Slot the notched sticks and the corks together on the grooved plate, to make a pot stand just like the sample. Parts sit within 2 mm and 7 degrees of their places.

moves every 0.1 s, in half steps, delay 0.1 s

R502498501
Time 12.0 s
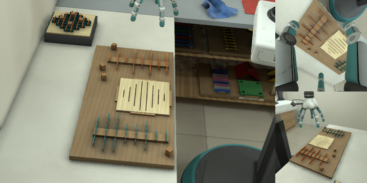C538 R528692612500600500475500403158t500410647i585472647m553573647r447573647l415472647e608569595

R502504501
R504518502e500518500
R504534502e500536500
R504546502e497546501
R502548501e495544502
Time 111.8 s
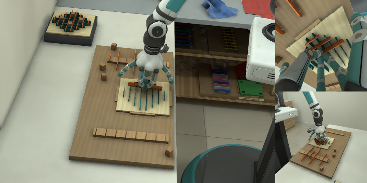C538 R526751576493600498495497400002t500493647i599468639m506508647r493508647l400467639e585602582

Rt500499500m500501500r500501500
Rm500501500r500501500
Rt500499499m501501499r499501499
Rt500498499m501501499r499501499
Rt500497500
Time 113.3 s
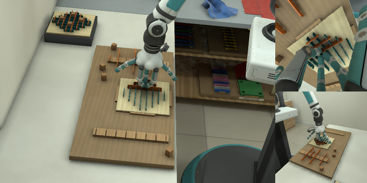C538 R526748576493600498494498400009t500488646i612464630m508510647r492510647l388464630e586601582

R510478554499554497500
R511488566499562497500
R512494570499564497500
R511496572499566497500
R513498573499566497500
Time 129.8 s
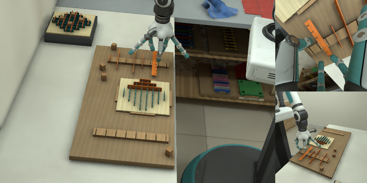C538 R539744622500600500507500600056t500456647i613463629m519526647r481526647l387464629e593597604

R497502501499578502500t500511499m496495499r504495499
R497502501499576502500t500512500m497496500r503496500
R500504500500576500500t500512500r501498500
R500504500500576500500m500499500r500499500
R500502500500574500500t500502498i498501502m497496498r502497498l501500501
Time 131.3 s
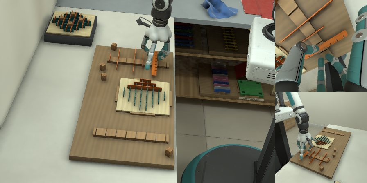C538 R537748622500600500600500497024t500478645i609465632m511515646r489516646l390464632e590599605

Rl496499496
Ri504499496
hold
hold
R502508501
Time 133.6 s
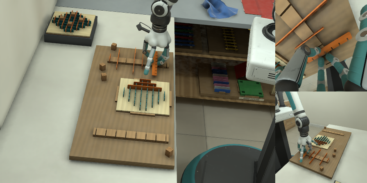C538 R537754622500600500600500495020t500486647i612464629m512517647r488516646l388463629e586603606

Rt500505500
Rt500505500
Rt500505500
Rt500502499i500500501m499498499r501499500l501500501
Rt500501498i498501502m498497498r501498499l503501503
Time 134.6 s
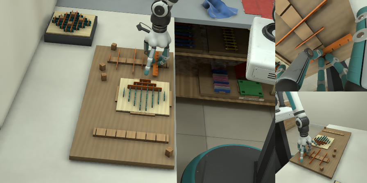C538 R537754622500600500600500495015t500493646i608465634m511517646r489516646l393465634e586603606

R502482501
R502478501
R502474501i498500501l501500501
R502472501
R502472501
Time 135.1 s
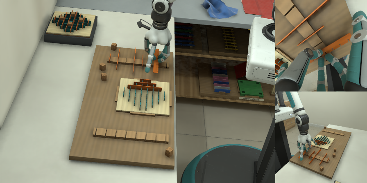C538 R537750621500600500600500495015t500493646i603467637m511516646r489516646l397467637e589601605

R502478501
hold
hold
hold
hold
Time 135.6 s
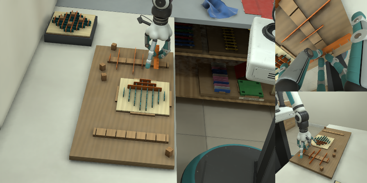C538 R537746621500600500600500495015t500493646i601467638m511516646r489516646l398467638e591598604

R502486496499498502500
R500474489498494504500
R495476470495486507500
R491486450492478508500
R486492435492472509500
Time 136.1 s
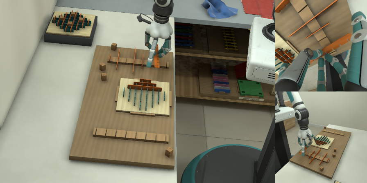C538 R536742617497600497600503502014t500493646i601467638m510515645r489516646l398467638e594596602

R485496427488470512500
R485498422488468512500
R481498421487466514500
R482500419487466514500
R484500419486466513500
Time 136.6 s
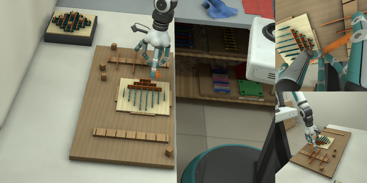C538 R531741596489598486594515530014t500493646i601467638m510515645r489516646l398467638e594595596

R482498419486466513500
R482498419487466514500
R482500419487466514500
R482500419486466513500
R481498421486466513500
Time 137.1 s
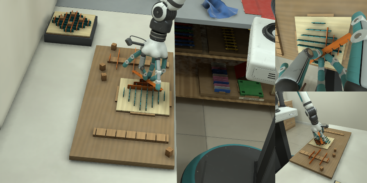C538 R526742573484594471578530555014t500493646i601467638m510515645r489516646l398467638e591596590

R481498421487466514500
R482498419487466514500
R480498418486466513500
R480498418486466513500
R480498418487466514500
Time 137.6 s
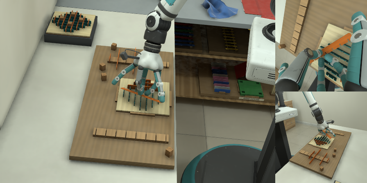C538 R521742551485588456553545572014t500493646i601467638m510515645r489516646l398467638e587600583

R482498419487468514500
R481500421486468512500
R481504421486466512500
R484512426487466514500
R488528441488470512500
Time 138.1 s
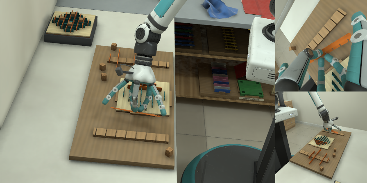C538 R516743528491582443523558578014t500493646i601467638m510515645r489516646l398467638e580607576

R491542459489474511500
R495546481492482508500
R499540493495488507500
R502528501
R503518503
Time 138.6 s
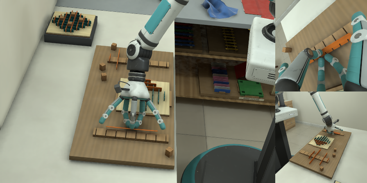C538 R514753520496577436504564577014t500493646i601467638m510515645r489516646l398467638e572619572

R503508503
hold
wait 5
Rt500501499i501500499m501499500
Rt500497500i505499496m501499501r501498500l495498496
Rt500492501i509497493r501498501l491497493
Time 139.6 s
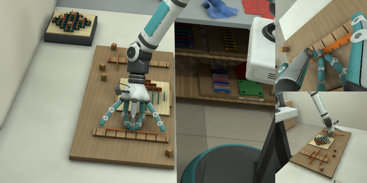C538 R514755521496577436504564577014t500492646i602467638m510515645r489516646l398467638e571621572

Rt500491501i510497492l490497492
Rm499499501
Ri504499497l497499497
hold
hold
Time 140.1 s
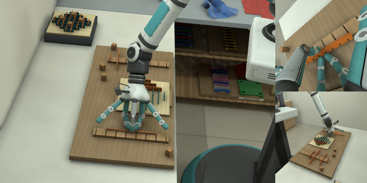C538 R514755521496577436504564577018t500483647i613463629m510514647r490514647l388464630e571621572

Rl498499498
hold
hold
R502498501505500498500l499500499
R504500502512500498500
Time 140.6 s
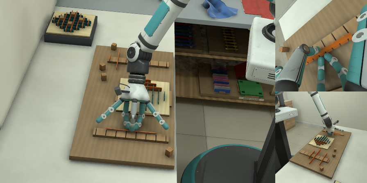C538 R514755521496577437504564577018t500483647i613463629m510513647r490514647l387463629e571621572

R503498497515500500500
R502498494518500499500
R501498492518500499500
R500498494515500500500
R502498494515500500500
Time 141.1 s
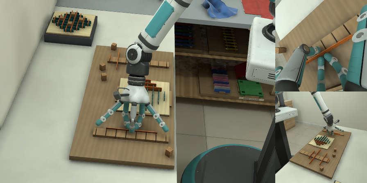C538 R514755519497586448505552585017t500483647i613463629m510513647r490514647l387463629e573619568

R502498494518500499500
R502498494518500499500
R502498494515500500500
hold
hold
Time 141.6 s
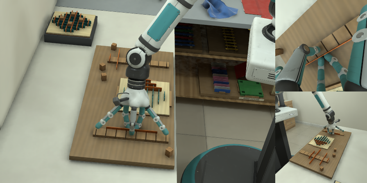C538 R514756518498592461505539592017t500483647i613463629m509513647r490514647l387463629e575617563

R501498503m501500500
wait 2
Rm500499500
R502498505t500504500m498497500r502497500
R502496510t500505500m497496500r503496500
R502496510t500505500m497496500r503496500
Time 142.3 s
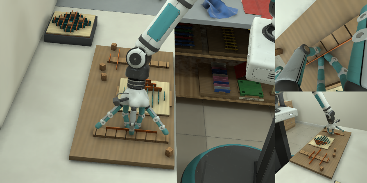C538 R514756519498592461505539592015t500485647i613463629m509512647r491513647l387463629e575617563

Rt500505500m496496500r503496500
Rt500505500m496495500r503496500
Rt500505500m496495500r504495500
Rt500506499m495494501r505494501
Rt500502499m497497498
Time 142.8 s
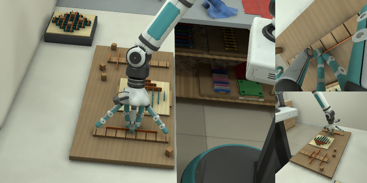C538 R514755520498592461505539592004t500491648i613463629m506508649r493508648l387463629e575617564

Rt500506496i499500501m495495495r504496495l503501502
Rt500507495i495501504m495494493r505495493l506502505
Ri493502506r504496494l506502505
R504494502l506502505
R503488503i494502505l506502505
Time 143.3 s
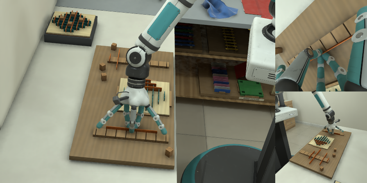C538 R514755520498592461505539592002t500492647i608465634m506507648r493507648l392465633e575617564

R502480505t500505497i494502505l506502505
R503474508i494502505l506502504
R502470510l506502504
R502472510i499500500l505502503
R502480505l506502503
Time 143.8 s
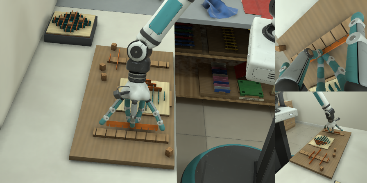C538 R514750521497592461505539592001t500493646i601467639m506507647r493507647l401468640e577614565

hold
hold
hold
R502488505504494502500
R504478510508488506500
R505472513514478508500
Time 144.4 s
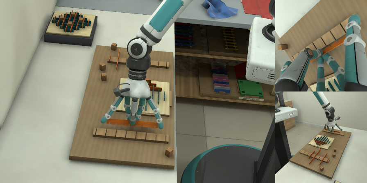C538 R514748522498592462504538592001t500493646i597468642m506507647r493507647l406470642e578612566

R508476517518466510500
R508480523523454512500
R509484530527444514500
R511488535528436512500
R511492540527428509500
